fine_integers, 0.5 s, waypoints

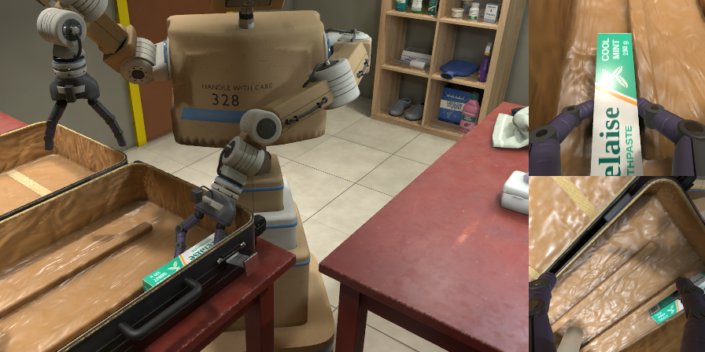R 370 -362 236, 0 0 -100, 0 100 0, 126, tips 0 -74 146, 0 74 147. L 535 -159 40, 44 -52 -74, -70 -71 8, 38, tips 0 26 146, 0 -28 146. Camera 1359 -72 689, -87 7 -49, 9 100 -1
36953,-36189,23611,15,-31396,5,12610,0,-7441,14611,0,7367,14672,53543,-15894,4038,24608,-9675,9094,3806,0,2633,14579,0,-2834,14602

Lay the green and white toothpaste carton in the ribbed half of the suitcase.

36951,-36189,23620,14,-31408,19,12610,0,-7436,14613,0,7360,14675,53571,-15892,4044,24604,-9662,9088,6006,0,3939,14600,0,-3879,14623
